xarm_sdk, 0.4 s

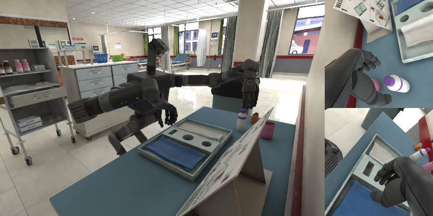R 374 -259 123, 0 0 -100, 1 100 0, 21, tips 15 28 125, 21 65 125, 4 65 125, -13 65 122, -27 67 109. L 635 132 163, -1 1 -100, -33 94 1, 71, tips 15 -3 125, 21 -89 126, 4 -89 126, -13 -90 121, -28 -91 109. Base. Camera 834 -821 465, -60 72 -34, 77 63 -3
right.set_servo_cartesian([374.0, -259.1, 123.4, 179.8, -0.2, 179.6])
right.set_gripper_position(190)
right.move_thumb(14.9, 28.5, 124.5)
right.move_index(20.8, 64.8, 125.1)
right.move_middle(4.0, 64.9, 125.3)
right.move_ring(-12.7, 65.3, 121.8)
right.move_little(-27.1, 67.4, 109.3)
left.set_servo_cartesian([634.7, 131.7, 163.1, 179.2, -0.1, -160.7])
left.set_gripper_position(627)
left.move_thumb(14.5, -3.4, 124.6)
left.move_index(21.1, -89.0, 125.7)
left.move_middle(3.7, -89.5, 125.5)
left.move_ring(-12.8, -90.1, 121.5)
left.move_little(-27.7, -91.2, 108.5)
base.move(0.0, 0.0, 0.0)

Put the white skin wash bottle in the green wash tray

right.set_servo_cartesian([374.0, -259.1, 123.2, 179.8, -0.2, 179.6])
right.move_thumb(14.8, 28.5, 124.5)
right.move_middle(4.1, 64.9, 125.2)
right.move_little(-27.0, 67.6, 109.3)
left.set_servo_cartesian([629.1, 132.4, 126.3, 179.6, -0.1, -160.2])
left.set_gripper_position(628)
left.move_thumb(14.6, -3.5, 124.6)
left.move_index(21.1, -89.2, 125.7)
left.move_middle(3.7, -89.7, 125.5)
left.move_ring(-12.7, -90.7, 121.3)
left.move_little(-27.5, -91.0, 109.0)
